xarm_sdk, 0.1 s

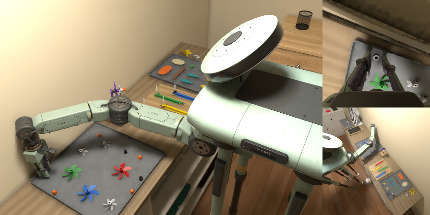R 797 360 35, 0 0 -100, 36 -93 0, 28. Base. Camera -98 742 1041, 44 -62 -65, -84 -54 -5
arm.set_servo_cartesian([796.8, 360.1, 34.9, -180.0, 0.2, 21.2])
arm.set_gripper_position(197)
base.move(0.0, 0.0, 0.0)

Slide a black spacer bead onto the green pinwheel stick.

arm.set_servo_cartesian([796.8, 360.1, 25.9, -180.0, 0.2, 21.2])
base.move(-0.2, -0.1, 0.0)
